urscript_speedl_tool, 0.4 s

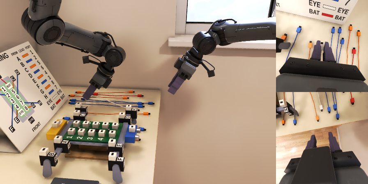R 135 389 977, -50 86 6, 13 0 99, 41. L -210 438 1022, -59 80 6, 10 0 100, 13. Base. Camera 504, 0 38 92, 100 0 0

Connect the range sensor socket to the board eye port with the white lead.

speedl(in_tool([0.000, 0.000, 0.000, 0.00, 0.00, 0.00]), a=5) # right
rq_move(143) # right
speedl(in_tool([0.004, 0.002, -0.013, 0.01, -0.43, 0.01]), a=5) # left
rq_move(254) # left
set_base([0.000, 0.000, 0.000])
